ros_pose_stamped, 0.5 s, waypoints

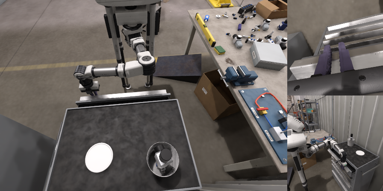R 592 -301 64, 0 0 -100, 0 100 0, 15. Camera 1127 2 819, -55 4 -83, 9 100 -2
pose: {position: {x: 0.5916, y: -0.3011, z: 0.0641}, orientation: {x: -0.001, y: -1.000, z: 0.002, w: 0.001}}
gripper: {position: 0.0152}

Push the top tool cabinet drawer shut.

pose: {position: {x: 0.6303, y: -0.3012, z: 0.0653}, orientation: {x: -0.001, y: -1.000, z: 0.002, w: 0.000}}
gripper: {position: 0.0154}
